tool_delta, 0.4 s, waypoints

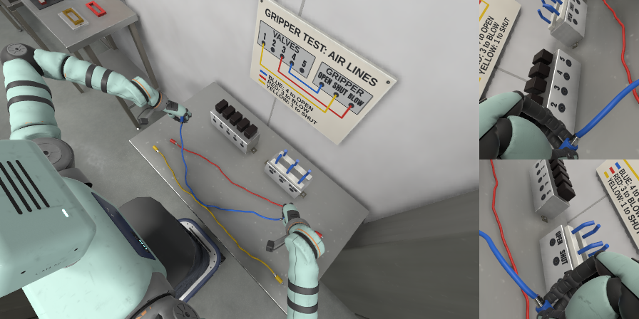R 186 741 137, 9 100 0, 2 0 100, 7, tips 14 26 104, 18 46 106, 4 45 105. L -188 742 506, -1 99 17, -100 0 -3, 8, tips 12 -29 104, 17 -50 105, 3 -50 105. Base. Camera 882, 4 91 42, 100 -5 0

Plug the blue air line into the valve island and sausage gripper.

R528533530497501471493t505534483i497473484m500494497 L540463527505500530492t504466481i499524488m500512494 B500499500
